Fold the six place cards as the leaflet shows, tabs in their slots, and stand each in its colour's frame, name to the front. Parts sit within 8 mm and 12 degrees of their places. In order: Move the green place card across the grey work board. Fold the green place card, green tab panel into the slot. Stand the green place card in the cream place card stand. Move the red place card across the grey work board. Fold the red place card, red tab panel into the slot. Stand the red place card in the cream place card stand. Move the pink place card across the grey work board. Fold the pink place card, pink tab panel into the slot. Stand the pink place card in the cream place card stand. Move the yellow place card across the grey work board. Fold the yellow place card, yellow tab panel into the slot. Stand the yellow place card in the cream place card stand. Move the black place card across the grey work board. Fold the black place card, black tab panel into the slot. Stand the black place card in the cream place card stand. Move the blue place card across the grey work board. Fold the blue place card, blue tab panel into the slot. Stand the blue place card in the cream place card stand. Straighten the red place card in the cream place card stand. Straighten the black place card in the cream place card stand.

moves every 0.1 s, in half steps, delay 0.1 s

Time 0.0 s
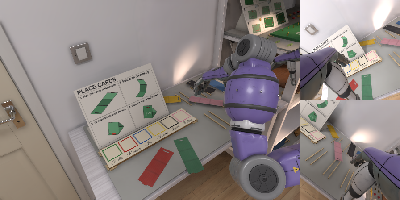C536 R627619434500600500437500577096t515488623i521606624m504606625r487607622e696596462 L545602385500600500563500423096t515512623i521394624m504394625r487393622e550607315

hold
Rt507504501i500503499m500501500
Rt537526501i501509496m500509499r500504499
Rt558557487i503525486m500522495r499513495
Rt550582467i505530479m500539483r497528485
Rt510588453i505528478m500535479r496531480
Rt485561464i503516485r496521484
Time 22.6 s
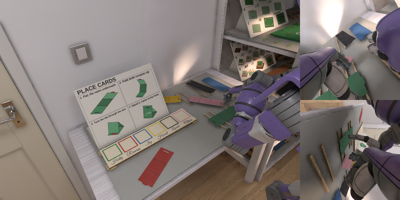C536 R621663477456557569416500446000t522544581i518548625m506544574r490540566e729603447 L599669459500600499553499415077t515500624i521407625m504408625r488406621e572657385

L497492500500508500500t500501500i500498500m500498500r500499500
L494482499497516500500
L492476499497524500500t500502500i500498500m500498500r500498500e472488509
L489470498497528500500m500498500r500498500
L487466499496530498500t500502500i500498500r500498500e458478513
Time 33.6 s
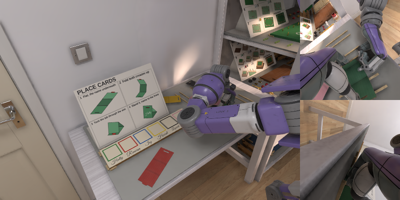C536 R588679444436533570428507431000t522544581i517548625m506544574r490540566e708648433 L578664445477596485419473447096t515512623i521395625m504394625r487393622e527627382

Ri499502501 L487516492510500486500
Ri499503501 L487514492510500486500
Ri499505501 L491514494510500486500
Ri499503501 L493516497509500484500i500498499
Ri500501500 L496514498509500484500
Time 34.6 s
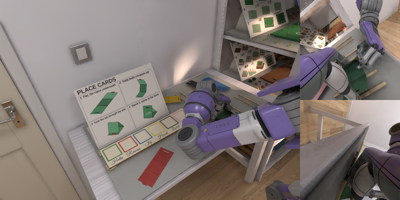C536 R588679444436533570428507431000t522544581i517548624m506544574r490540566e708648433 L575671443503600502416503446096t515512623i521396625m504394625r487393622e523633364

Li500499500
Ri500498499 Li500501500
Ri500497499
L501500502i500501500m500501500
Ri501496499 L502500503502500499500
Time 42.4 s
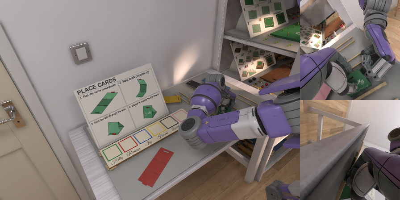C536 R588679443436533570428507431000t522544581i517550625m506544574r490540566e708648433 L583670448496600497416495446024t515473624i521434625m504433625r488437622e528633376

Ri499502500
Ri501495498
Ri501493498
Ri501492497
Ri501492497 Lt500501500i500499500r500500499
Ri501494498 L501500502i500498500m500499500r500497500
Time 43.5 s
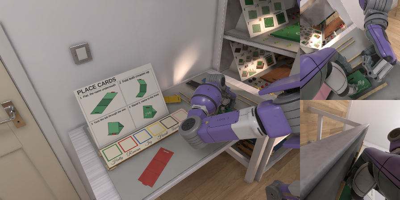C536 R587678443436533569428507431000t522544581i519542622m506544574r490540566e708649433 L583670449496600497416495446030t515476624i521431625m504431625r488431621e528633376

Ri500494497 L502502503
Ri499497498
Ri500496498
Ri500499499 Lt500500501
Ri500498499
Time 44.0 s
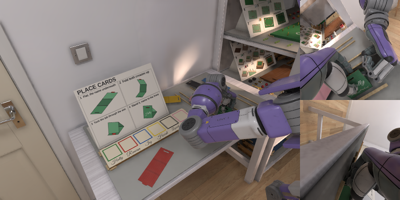C536 R587679443436533569428507431000t521544580i519536619m506544574r490540566e708649433 L583670449496600497416495446030t515476624i521431625m504431625r488430621e528633376

Ri500501500
Ri500500501
hold
Ri499501501
Ri498503501 Lt500499499
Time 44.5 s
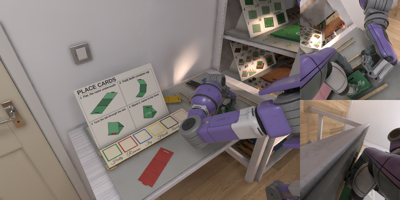C536 R588679443436533570428507431000t521542581i520537620m506544574r490540566e708648433 L584670449496600497416495446031t515476625i521431625m504431625r488430621e528633376

R498504501498500501500
L500500500t500497499r500501500
Ri498500499 Lt500499500i500503501m500504501r500505500
Ri498501500 Lm500504500
Ri497502500 Li500504500m500505500r500504500
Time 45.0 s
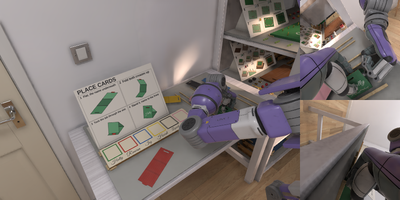C536 R588679444436533570428507431000t521542581i518541622m506544574r490540566e708648433 L584670449496600497416495446029t515476624i521432626m504432626r488433622e528633376

Ri497503500 Lt500497499i500501499m500500499r500504500
Ri497503501 Lt501492499i500503499m500501500
Ri496504501 Lt501488498i500504499m500501499
Lt501489498i500505499m500502499
Ri496504501 Lt500494498m500503499r500502500
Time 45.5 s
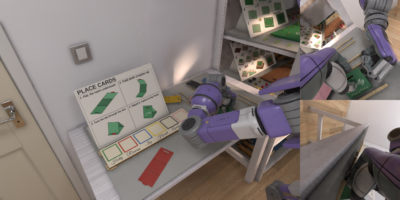C536 R588679444436533570428507431000t521543581i518543623m506544574r490540566e708648433 L584670449496600497416495446017t516468623i521436625m504435625r488438622e528633376

Ri496505501 Lt500498499r500503500
L501500502t500499500
Ri495506501 Lt500498500r500501500
Ri495506501 L501500502i500502500r500501500
Ri495507501 Lt500496499
Ri494507502
Ri494508502 Lm500501501r500502499
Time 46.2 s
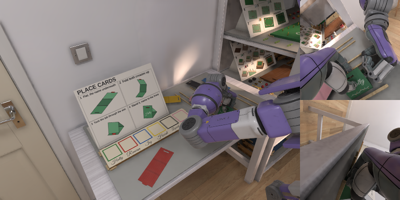C536 R588679444436533570428507431000t521543581i518544623m506544574r490540566e708648433 L584670449496600497416495446015t516468624i521438625m504437624r488440622e528633377

Ri494508502
Ri494507501
Lt500495499i500502500m500501500r500501500
Lr500499500
Ri493507501
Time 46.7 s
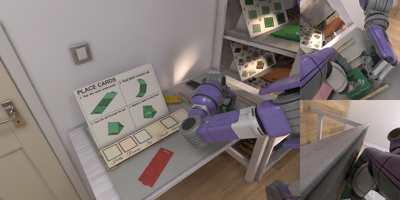C536 R588679444436533570428507431000t522544581i517551625m506544574r490540566e708648433 L584670449496600497416495446015t516468624i521439625m504438625r487441621e529633377

Lt500494499m500502500r500501500
Ri494505500 Li500502499m500502499r500501500
Ri494502499
Ri495500499 Lr500501500
Ri496498499 Li500502500
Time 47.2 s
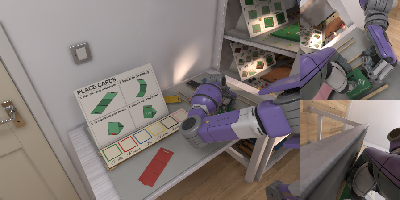C536 R588679444436533570428507431000t522544581i516555626m506544574r490540566e708648433 L584670449496600497416495446014t516468624i521439625m504438625r487441622e528633377

Ri497496499
Ri497494498
Ri498494498
Ri498493498 Lt500498500i500501500m500501500
Ri499492497 Lt500501500i500499500m500499500r500499500
Ri498495498 Lt500501500
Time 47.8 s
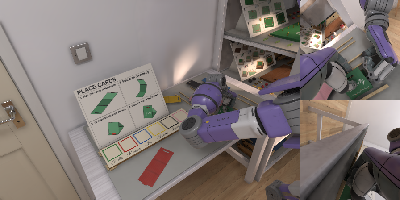C536 R587679443436533569428506431000t522544581i516552626m506544574r490540566e708649432 L584670449496600497416495446014t516468624i521439625m504438625r487441622e528633377

Ri500491496 Lt500502500i500498500m500498500r500498500
Ri501490496 Lt500503500i500497500m500497500r500497500
R503504500 Lt500504500i500495500m500496500r500496500
Ri501493497 Lr500496500
Ri501493497 Lt500502500m500498500r500494500
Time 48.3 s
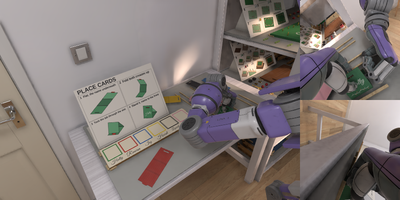C536 R587679443436533569428506431000t522544581i518543623m506544574r490540566e708649432 L584670449496600497416495446021t516471624i521435625m504435625r487438622e529633377

Lt500502500i500499500
Ri501494497 Lm500499500
hold
Ri501496498
hold
Ri500498499
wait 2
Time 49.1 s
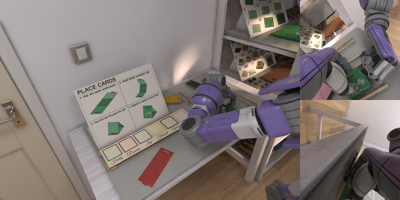C536 R588679443436533569428507431000t522544580i519540621m506544574r490540566e708649432 L584670449496600497416495446026t515474624i521433625m504432625r487432622e529633377

Ri499499499
Ri499499500
hold
Lr500501500
Ri498502500 Lt500495500i500504500m500504500r500505500
Ri498503500
Ri497503500 Li500505500m500504500r500505500
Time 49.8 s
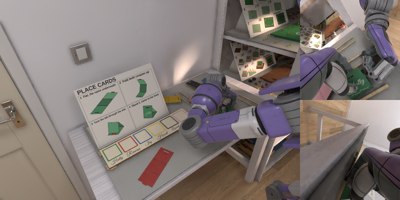C536 R588679443436533570428507431000t521543581i518541622m506544574r490540566e708648432 L584670449496600497416495446026t515474624i521433625m504433625r487432622e529633377

Ri497504501 Lt500496500i500504500m500504500r500504500
Lt500498500i500501500m499500500
Ri496505501 Lt500494499i500503499m500500499r500503500
Ri496505501 Lt500494498
Ri496506501 Lt500493498i500504499m500502500r500503500
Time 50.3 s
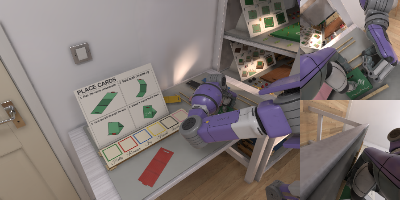C536 R588679444436533570428507431000t521543581i518543623m506544574r490540566e708648432 L584670449496600497416495446016t515468624i521438625m504437624r487440622e529633377

Lr500503500
Ri496507501 Lr500502499
Lr500502499
Ri495507502
R499502498i495508502
R499500498i496505501
R499498498i496505501
R502496496
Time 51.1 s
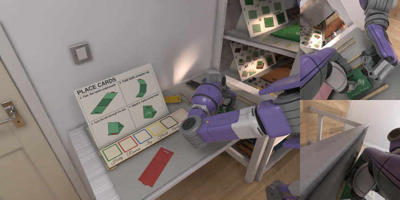C536 R588679443436533570428507431000t522544581i517547624m506544574r490540566e708648432 L584670449496600497416495446014t515468624i521439625m504438625r487441622e529633377

R504492495i495506501
R509492492i498502500
R512492486i500499500
R521490488
R528488495
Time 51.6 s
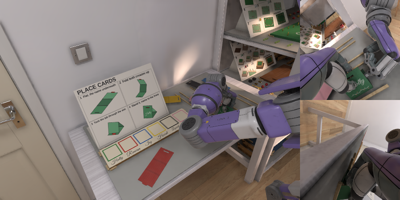C536 R590677441436534569428507431000t522544581i517548625m506544574r490540566e710648432 L584670449496600497416495446014t515468624i521439625m504438625r487441622e529633377

R533484506 Lm500502499
R537478515
R542476525496504498500
R544480532491506494500i500499500
R543480538489508491500 L500500500
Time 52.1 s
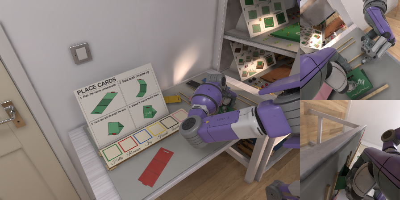C536 R599672444437535570427506431000t522544581i517548625m506544574r490540566e719639432 L584670449496600497416495446014t515468624i521439625m504439625r487442622e529633377

R542478544486510490500 L500498500
R540480550487510492500 L499494498
R538484554488508494500 L499488498
R533486558491506494500 L500484500i500504499
R528490561 L500482500
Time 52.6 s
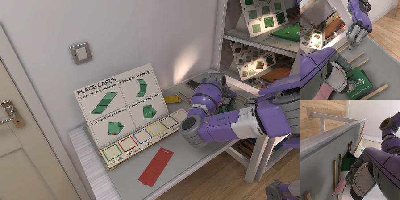C536 R611667456446548569423504437000t522544581i517547624m506544574r490540566e726622441 L584669449496600497416495446014t515468624i521439625m504439624r487442622e528633377

R525494561 L503482500
R526498558 L503484500
R521500544 L501488502
R511500526 L498492501
R505500514
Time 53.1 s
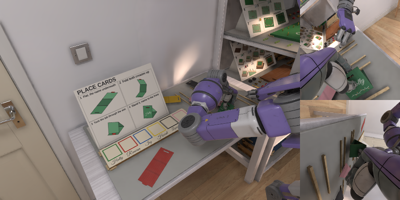C536 R618666471447550569422504437000t522544581i517547624m506544574r490540566e729609445 L584664449496600497416495446013t515468624i521439625m504439624r487442622e528631378

hold
hold
L499500498
L493496497500498500500
L484490494500494500500
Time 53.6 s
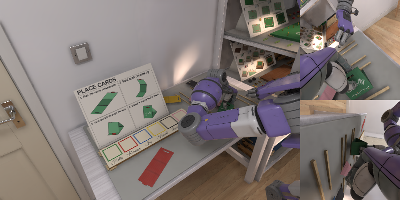C536 R619666472447550569422504438000t522544581i517547624m506544574r490540566e729608445 L584664449496600497416495445013t515468624i521439625m504439624r487442622e528631378

L465476485500486500500e477482474
L447466476500480500500
L432464469500476500500
L423472466500472500500
L417482468500472500500
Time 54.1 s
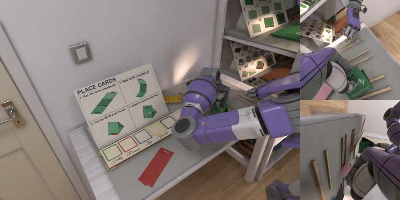C536 R619666472447550569422504437000t522544581i517547624m506544574r490540566e729608445 L570656443496600497427495432013t515468624i521439625m504439624r487442622e521627369

L414492467500472500500
L413496466498472501500
L414498465498472501500
L413500466500470500500
L411502467500470500500
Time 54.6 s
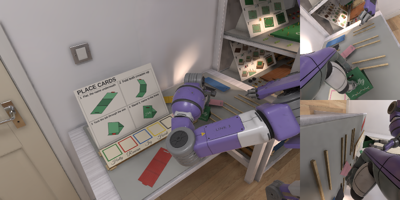C536 R619666472447550569422504437000t522544581i517547624m506544574r490540566e729608445 L547654434497600496448495415013t515467624i521439625m504439624r487442622e515621349

L408504469500470500500e492466440
L409504471500472500500
L411502467498472501500
L413500463498472501500
L410500465500472500500
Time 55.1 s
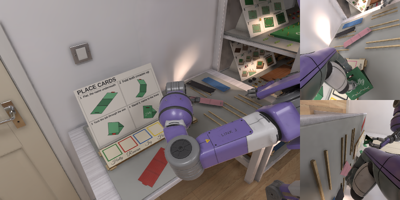C536 R619666472447550569422504437000t522544581i517547624m506544574r490540566e729608445 L522655425498600495473494404013t515467624i521439625m504439624r487442622e513613333

L408502466500470500500
L409498468500470500500
L409496468501472502500
L409496468500472503500
L411500467498472501500
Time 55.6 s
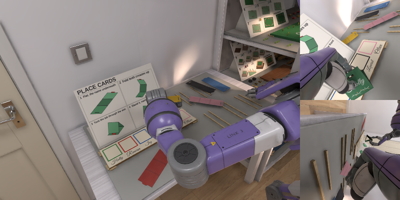C536 R619666472447550569422504437000t522544581i517547624m506544574r490540566e729608445 L497654416500600495500495400013t515467624i521439625m504439624r487442622e514606324

L412500469500472500500
L411498467500470500500
L413500466501470502500
L413502466500472503500
L419504471498476501500r501501500
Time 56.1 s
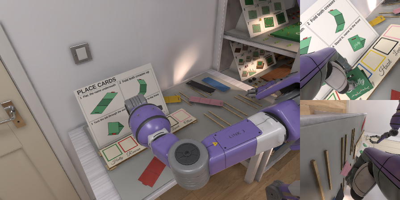C536 R619666472447550569422504437000t522544581i517547624m506544574r490540566e729608445 L473655407502600495527495404013t515467624i521439625m504439624r487442622e514604322

L420504476500478500500e493506522
L423508480501482502500
L423510483501484502500
L425512487500486500500
L426514485500486500500
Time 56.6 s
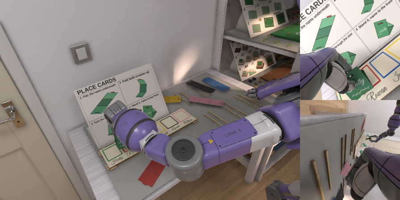C536 R619666472447550569422504438000t522544581i517547624m506544574r490540566e729608445 L451656401503600496544495411013t515467624i521440625m504440624r488442622e512607328

L440518488501488502500
L453520489500492503500
L474524494500496503500
L489526498
L497520500
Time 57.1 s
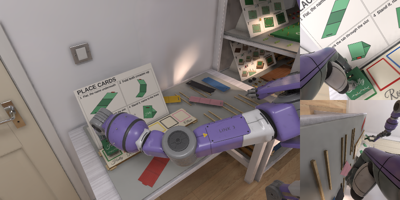C536 R619666472447550569422504438000t522544581i517547624m506544574r490540566e729608445 L439661399503600497551495414013t515467624i521440625m504440624r488442622e511610341

L500510500
L500504500
hold
L500500500
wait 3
L499504498501500502500t501494499
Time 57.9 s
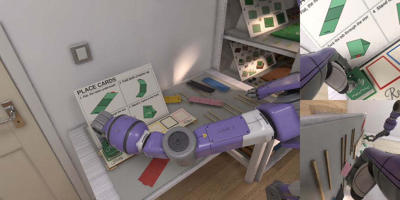C536 R619666472447550569422504438000t522544581i517547624m506544574r490540566e729608445 L439664398503600497551496414013t515467624i521440625m504440624r488442622e511611341

L499508496502498503500
L503510493505498504500i499504499
L502510496505500504500m501502500
L500508497r500501499
L500506500i500505499
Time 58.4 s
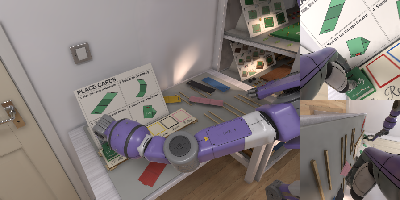C536 R619666472447550569422504437000t522544581i517547624m506544574r490540566e729608445 L439666397500600499552500414012t516467624i521439625m504440625r488442622e512613338

hold
Lt500493498
Lr500499500
Lt500494499i500503499
Lt499496499
Lt500497499i500502499m500501500
Lt500499500i500501500m500501500
Lt500500499i500499500m500499500
Lt500501500i500499500m500498500r500499500
Lt500502500i500498500m500497500r500498500
Lt500502500i500497500m500497500r500497500
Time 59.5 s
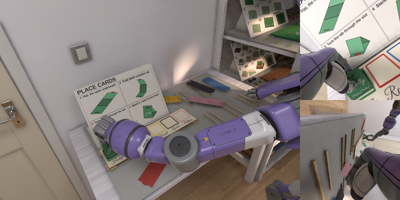C536 R619666472447550569422504438000t522544581i517547624m506544574r490540566e729608445 L439667397500600500552500414014t516468624i521439625m505440625r488442621e512613338

Lt500506500i500493500m500494500r500492500
Lt500510500i500489500m500489500r500489500
Lt500513500i500487500m500487501r500488501
Lt499509500r500488501
Lm499495500
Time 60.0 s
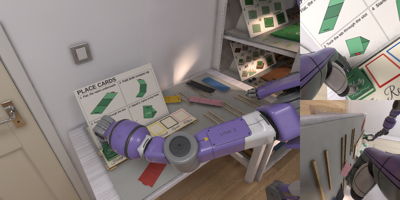C536 R619666472447550569422504438000t522544581i517547624m506544574r490540566e729608445 L439667397500600499552500414036t516478625i521428625m505428625r488430621e512613338

hold
Lt500501500
hold
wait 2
L502494499
L502488499
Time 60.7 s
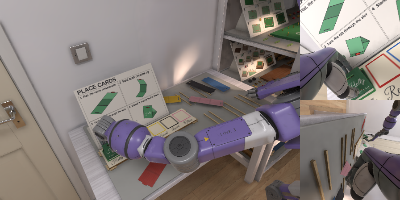C536 R619666472447550569422504438000t522544581i517547624m506544574r490540566e729608445 L439667397500600500552500414046t515484624i521423625m504423625r488422622e512613338

L500474497
L500460497
L502454499
L507454500500502500500t500503500i500497500m500497500r500497500
L519464496500510500500
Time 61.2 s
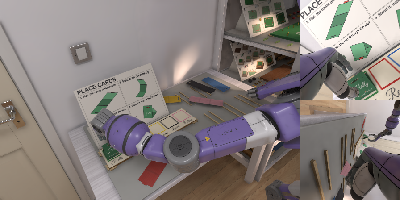C536 R619666472447550569422504438000t522544581i517547624m506544574r490540566e729608445 L439659397500600500552500414046t515484624i521423625m504423625r488422622e512610335

L532476487500520500500
L546490482500528500500t500505500i500495500m500496500r500496500e507480451
L555496481502532499500t500502500i500498500m500498500r500498500
L560498480500534497500t500507500i500493500m500493500r500493500
L558498482500534497500t500502500i500498500m500498500r500498500
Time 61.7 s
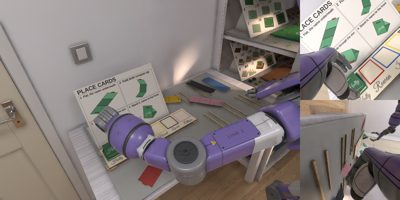C536 R619666472447550569422504437000t522544581i517547624m506544574r490540566e729608445 L451653393499600500531500405056t515489625i521418625m504418625r488417622e513605325

L558498482500534500500t500507500i500493500m500493500r500493500
L558498482500534500500t500502500i500498500m500498500r500498500
L560506485500536497500t500507500i500493500m500493500r500493500
L557520487500534497500t500503500i500498500m500497500r500497500
L557530484499534498500t500506500i500494500m500494500r500494500
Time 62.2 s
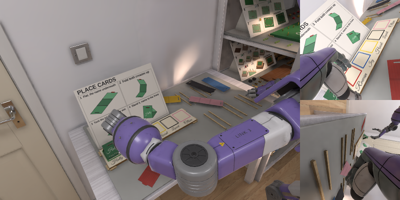C536 R619666472447550569422504437000t522544581i517547624m506544574r490540566e729608445 L465653389499600500503500400069t515495625i521411626m504411625r488411622e516598314

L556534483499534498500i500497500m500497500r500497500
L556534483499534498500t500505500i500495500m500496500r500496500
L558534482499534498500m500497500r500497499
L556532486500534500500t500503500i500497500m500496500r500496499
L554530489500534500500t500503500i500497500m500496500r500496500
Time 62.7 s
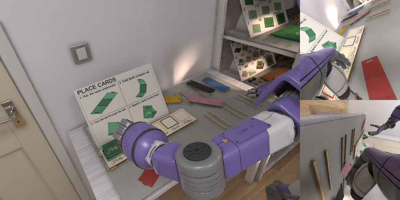C536 R619666472447550569422504438000t522544581i517547624m506544574r490540566e729608445 L482662384499600499468499405084t515503625i521403626m504404625r488403622e517593310

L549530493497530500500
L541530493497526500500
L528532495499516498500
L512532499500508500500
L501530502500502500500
